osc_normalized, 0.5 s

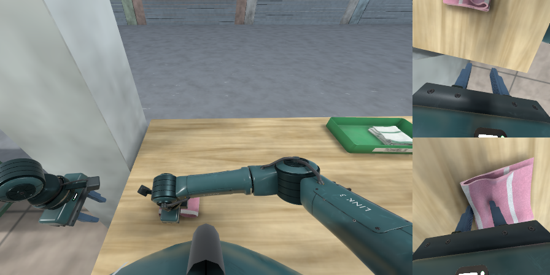R 369 100 819, 21 1 -98, 98 -3 21, 38. L 322 309 921, 18 -15 -97, -98 1 -18, 42. Base. Head 0 42. Camera 113 0 1383, 74 0 -67, 0 -100 0

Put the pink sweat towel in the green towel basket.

[0.027, 0.001, 0.002, 0.003, 0.002, -0.001, 0.54, 0.000, 0.000, 0.000, 0.000, 0.000, 0.000, 0.24, 0.000, 0.000, 0.000, 0.000, 0.000]
